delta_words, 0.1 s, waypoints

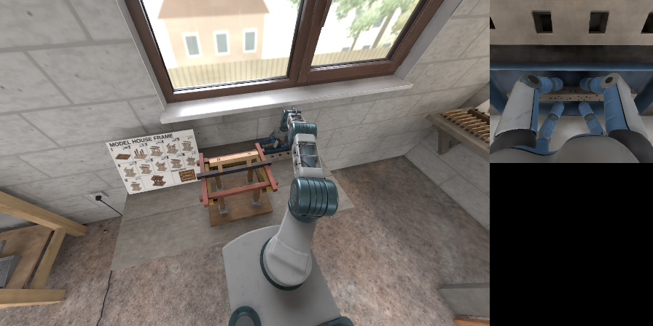R 230 803 813, -5 98 20, -85 -14 50, 49, tips 0 -34 157, 34 0 157, 0 34 157, -34 0 157. Base. Head -14 52. Camera 831, 0 78 62, 100 0 0

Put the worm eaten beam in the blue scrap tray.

R right 1 up 7 close 1t500500500i500500500m500501500 B500500500 E500500
